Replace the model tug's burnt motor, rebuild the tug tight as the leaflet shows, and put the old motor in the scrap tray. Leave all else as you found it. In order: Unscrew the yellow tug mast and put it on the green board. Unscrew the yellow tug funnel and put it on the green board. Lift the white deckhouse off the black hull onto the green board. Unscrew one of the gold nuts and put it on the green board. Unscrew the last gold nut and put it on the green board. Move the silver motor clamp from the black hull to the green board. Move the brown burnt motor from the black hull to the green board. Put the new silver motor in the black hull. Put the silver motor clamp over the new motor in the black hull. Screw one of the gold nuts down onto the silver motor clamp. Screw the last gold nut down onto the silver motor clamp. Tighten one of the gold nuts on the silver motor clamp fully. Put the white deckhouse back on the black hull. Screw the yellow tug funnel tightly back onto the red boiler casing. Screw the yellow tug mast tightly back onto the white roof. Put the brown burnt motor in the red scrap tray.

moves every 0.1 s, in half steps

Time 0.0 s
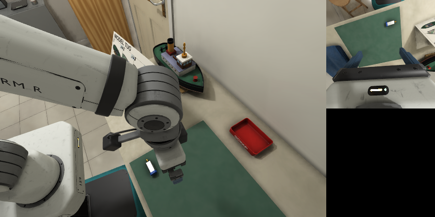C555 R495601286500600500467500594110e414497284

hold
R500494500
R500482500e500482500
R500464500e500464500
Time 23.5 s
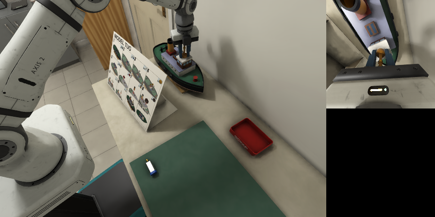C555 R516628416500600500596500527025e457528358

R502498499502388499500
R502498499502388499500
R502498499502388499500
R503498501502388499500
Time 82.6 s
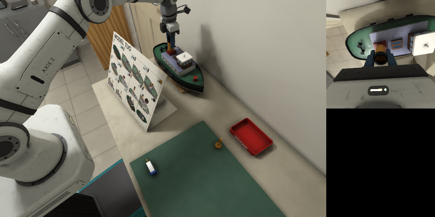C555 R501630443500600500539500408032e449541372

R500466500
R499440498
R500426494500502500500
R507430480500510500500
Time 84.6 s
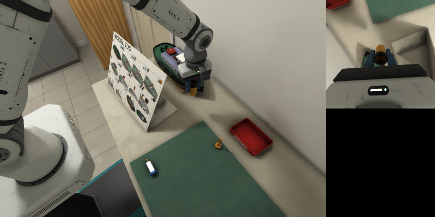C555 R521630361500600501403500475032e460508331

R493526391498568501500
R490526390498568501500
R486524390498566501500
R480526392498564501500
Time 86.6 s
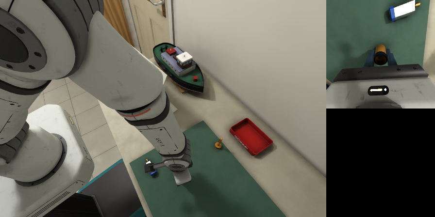C555 R500662290500600500471500596032e474514292

R502500499500500500500
hold
hold
hold
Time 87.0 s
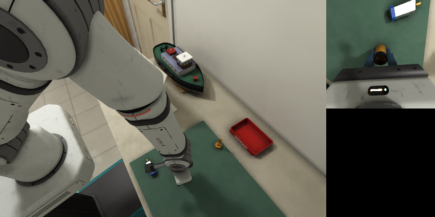C555 R501662290500600500471500596032e473513292

hold
hold
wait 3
R500500500500500500520
hold
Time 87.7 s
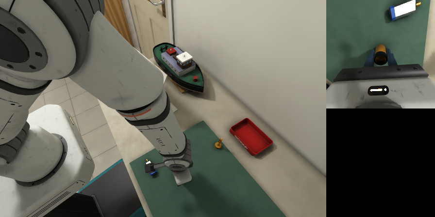C555 R501662290500600500471500596032e474513292

hold
hold
hold
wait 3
R500490500
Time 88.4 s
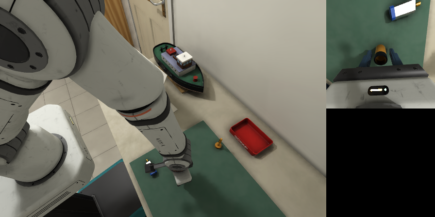C555 R501662290500600500471500596052e474513292

R498478501
R498452501
R500428504
R506420521500506500500
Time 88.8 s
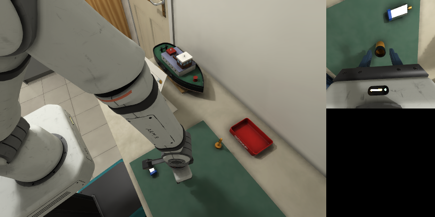C555 R501650291500600500471500596052e468506292

R510428543500512500500
R518442570501520502500
R524454591501524502500
R526464601500528500500
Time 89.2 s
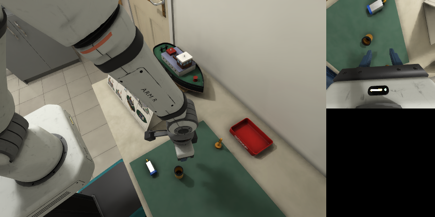C555 R505639306500600500485500599052e460499300

R527472605500530500500
R526474606500530500500
R524472607501530502500
R519472606502530499500
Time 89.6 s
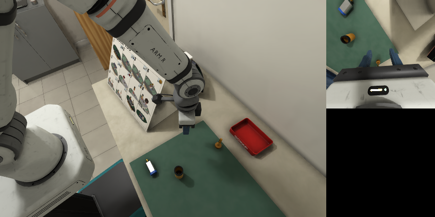C555 R510634325500600500504500600052e458499312

R519472606502530499500
R515472606500528500500
R514472608501528502500
R511472607502530499500
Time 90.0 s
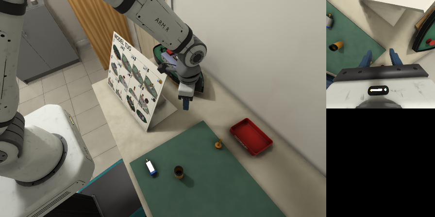C555 R514628350499600500528500596052e456501322

R509472608502530499500
R507472607500530500500
R503472608500530500500
R500472607502530499500
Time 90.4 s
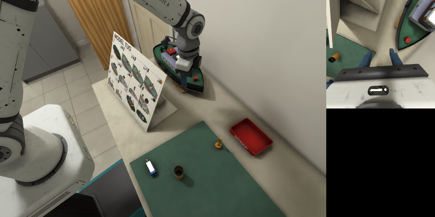C555 R515622372500600500548500588052e454504332

R496472607503530501500
R494472607501528502500
R492472608500528500500
R490472607500530500500
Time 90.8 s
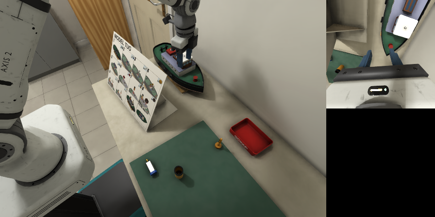C555 R514616395500600500565500576052e453509342

R485472606502530499500
R483476607502528499500
R481484608500528500500
R482502603500528500500
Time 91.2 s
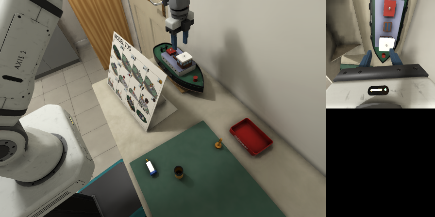C555 R511612414500600500578500562052e451516353

R484522594500526500500
R490546568502518499500
R494562541502512499500
R498558518
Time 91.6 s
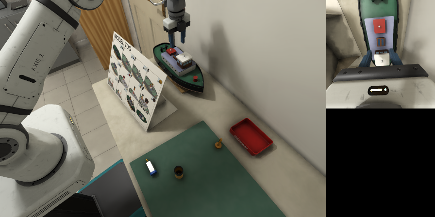C555 R509620429500600500586500551052e452529363

R500542504
R500520500
hold
hold
hold
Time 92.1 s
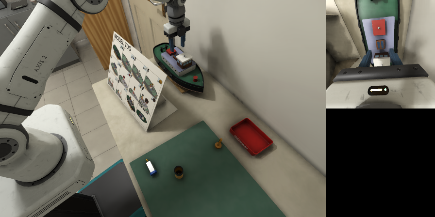C555 R509626430500600501587500550052e453531364

R500500500
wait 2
R500510500
R500522500
R500540500
R500552500
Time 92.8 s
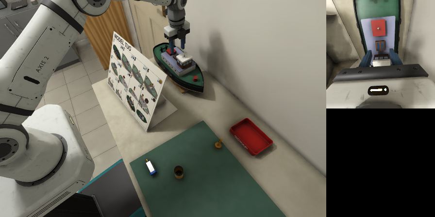C555 R509630430500600501587500550052e453534365

R499552498
R500542500
R500528500
R500518500
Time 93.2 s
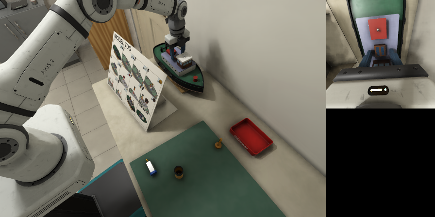C555 R509640430500600500587500550052e455538366

R500508500
hold
hold
R500500500500500500468
hold
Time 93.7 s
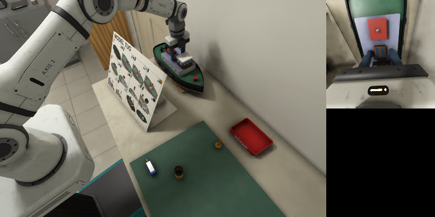C555 R509641430500600501587500550052e455539366

hold
R499498498
hold
hold
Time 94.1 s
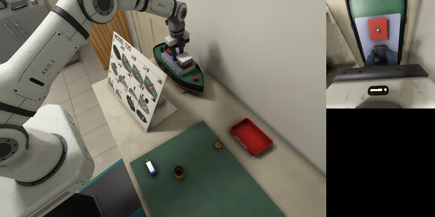C555 R509641429500600501587500550031e455539366

hold
hold
R500482500
R500462500
R500430500
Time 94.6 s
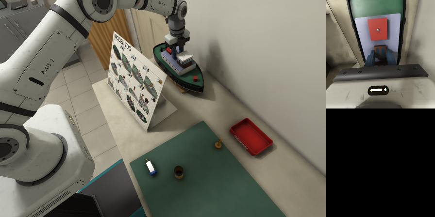C555 R509638430500600501587500550031e454537366

R499406498
R501390497
R503386492
R513402473
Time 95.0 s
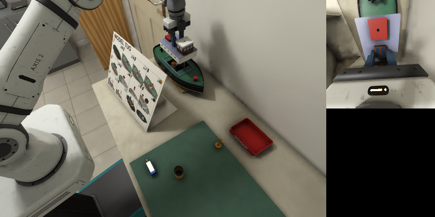C555 R509617429500600501587500550031e452527362

R524424450
R539458423
R550482406
R553504398
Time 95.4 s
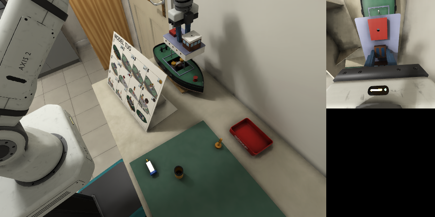C555 R517607415500600501587500550031e453518353

R553514398
R551520397
R551522397
R550524395
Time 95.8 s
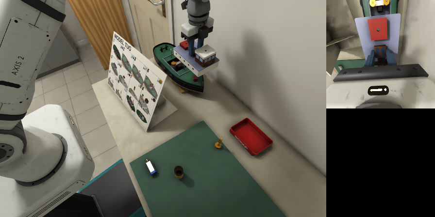C555 R527611394500600501586500550031e458514343

R547522394
R545522395
R543522394
R540524393
